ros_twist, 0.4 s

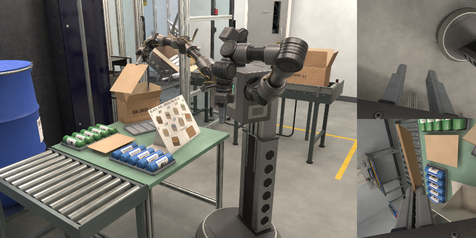R 417 -737 473, 63 52 -57, -43 -37 -82, 2. L 357 367 391, 0 0 -100, -70 -71 0, 30. Base. Camera 1001 1463 826, -35 -88 -32, -92 38 -2

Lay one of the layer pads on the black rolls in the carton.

right_twist: {linear: {x: -0.003, y: -0.002, z: 0.000}, angular: {x: 0.00, y: 0.00, z: 0.00}}
right_gripper: {position: 0.001}
left_twist: {linear: {x: 0.003, y: -0.001, z: 0.000}, angular: {x: 0.00, y: 0.00, z: 0.00}}
left_gripper: {position: 0.030}
cmd_vel: {linear: {x: 0.210, y: -0.017}, angular: {z: -0.415}}
